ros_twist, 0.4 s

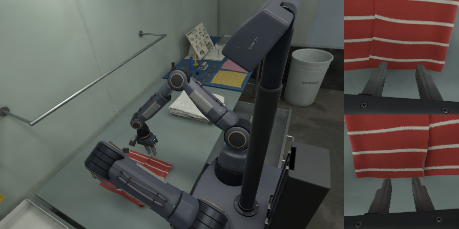R 506 -140 900, -18 0 -98, 98 -4 -18, 30. L 514 81 899, -18 0 -98, -98 4 18, 42. Base. Camera -48 461 1772, 43 -66 -61, -88 -47 -11

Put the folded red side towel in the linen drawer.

right_twist: {linear: {x: -0.136, y: 0.033, z: 0.009}, angular: {x: 0.00, y: -0.30, z: 0.00}}
right_gripper: {position: 0.047}
left_twist: {linear: {x: -0.136, y: -0.019, z: 0.007}, angular: {x: -0.01, y: -0.30, z: 0.00}}
left_gripper: {position: 0.046}
cmd_vel: {linear: {x: 0.000, y: 0.000}, angular: {z: 0.000}}
